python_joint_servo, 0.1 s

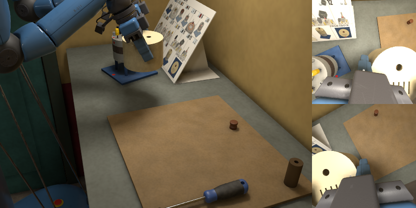R joints -25 -4 120 -17 -96 35, 459 -113 1051, 42 -12 -90, -26 -96 1, 0. L joints -25 3 113 -4 -91 9, 498 35 1051, 41 -12 -90, -26 -97 1, 0. Torso joints 843. Base. Camera 246 -959 1406, 23 83 -51, 96 -28 -1
right.servo_j([-0.428, -0.066, 2.102, -0.291, -1.678, 0.610])
right.gripper.move(0.000)
left.servo_j([-0.442, 0.059, 1.964, -0.072, -1.583, 0.166])
left.gripper.move(0.000)
torso.move(0.843)
base.move(0.000, 0.000, 0.000)

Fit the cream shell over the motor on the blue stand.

right.servo_j([-0.519, 0.023, 2.097, -0.295, -1.760, 0.608])
left.servo_j([-0.384, 0.039, 2.076, -0.078, -1.677, 0.169])
